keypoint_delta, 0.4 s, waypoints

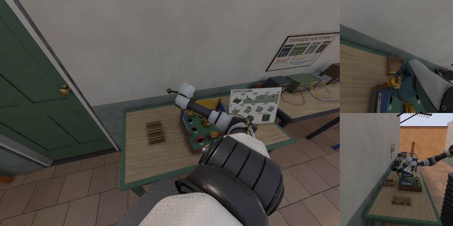R 98 557 620, 0 100 0, 20 0 98, 18, tips 14 23 125, 17 69 126, 6 45 69, -10 42 62, -22 41 56. Base. Head -46 46. Camera 772, 0 72 69, 100 0 0

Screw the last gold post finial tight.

R500500500504500515498500487t486511499i513490499r500500500l500500500 B500500500
